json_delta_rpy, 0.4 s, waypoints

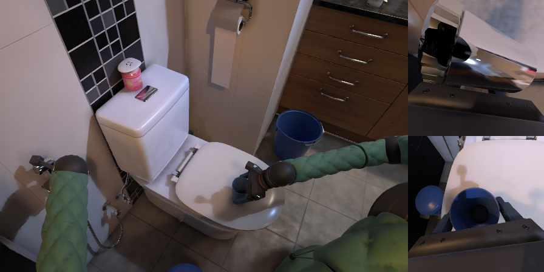R 470 314 505, 27 58 -77, 91 -41 0, 88. L 593 919 663, 45 45 -77, 71 -70 0, 46. Camera 58 604 1409, 61 -20 -77, -28 -96 3

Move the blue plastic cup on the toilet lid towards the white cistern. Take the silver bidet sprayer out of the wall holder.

{"right": {"position": {"x": -0.3, "y": -0.3, "z": 0.5}, "rotation": {"roll": 0.1, "pitch": -0.2, "yaw": 0.0}}, "left": {"position": {"x": 2.7, "y": 2.4, "z": -3.7}, "rotation": {"roll": 0.0, "pitch": 0.0, "yaw": -0.3}}}
